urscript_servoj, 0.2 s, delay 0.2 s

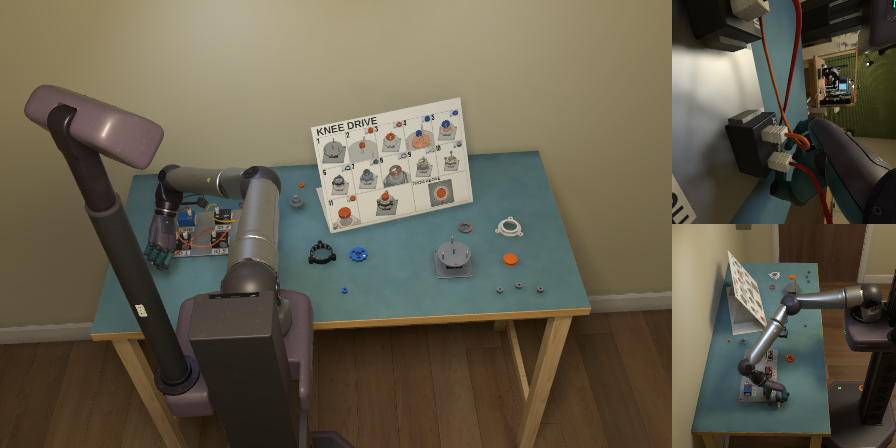R joints -2 98 69 53 143 -87 11, 457 350 9, -18 59 -79, -94 -34 -4, 14, tips 17 27 107, 18 68 108, 7 44 74, -10 40 66, -21 39 59. Torso joints 794. Base. Camera -791 -227 1429, 69 4 -72, -1 -100 -7
servoj([-0.0283, 1.7042, 1.2122, 0.9262, 2.5035, -1.5188, 0.1834])
rq_move(219)
set_thumb([0.017, 0.027, 0.107])
set_index([0.018, 0.068, 0.108])
set_middle([0.007, 0.044, 0.074])
set_ring([-0.010, 0.040, 0.066])
set_little([-0.021, 0.039, 0.059])
set_torso([0.794])
set_base([0.000, 0.000, 0.0000])

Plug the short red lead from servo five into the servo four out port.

servoj([-0.0246, 1.7604, 1.2702, 0.8896, 2.4664, -1.5477, 0.1883])
rq_move(235)
set_thumb([0.017, 0.030, 0.105])
set_index([0.018, 0.065, 0.106])
set_middle([0.007, 0.044, 0.073])
set_ring([-0.010, 0.040, 0.065])
set_base([0.000, 0.000, -0.0002])
